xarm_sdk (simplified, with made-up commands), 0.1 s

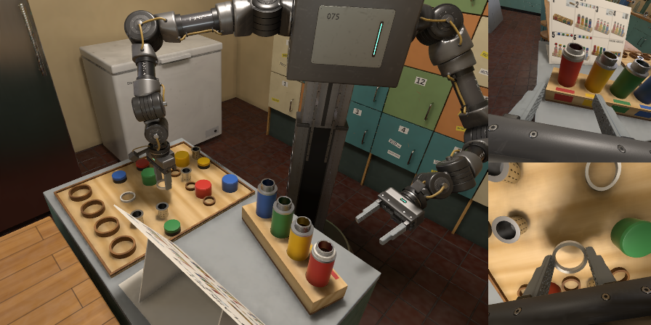R 316 -565 831, 0 0 -100, -65 -76 0, 50. L 543 71 931, 52 -77 -37, -83 -56 0, 74. Base. Camera 1185 -211 1550, -82 -7 -57, -11 99 3
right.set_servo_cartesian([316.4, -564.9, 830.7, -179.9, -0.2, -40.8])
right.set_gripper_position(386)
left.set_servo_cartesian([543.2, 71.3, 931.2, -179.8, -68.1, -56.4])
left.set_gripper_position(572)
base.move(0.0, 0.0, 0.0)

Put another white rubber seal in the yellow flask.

right.set_servo_cartesian([317.3, -564.8, 829.8, -180.0, 0.0, -40.7])
right.set_gripper_position(310)
left.set_servo_cartesian([543.8, 71.2, 930.8, -179.9, -68.0, -56.3])
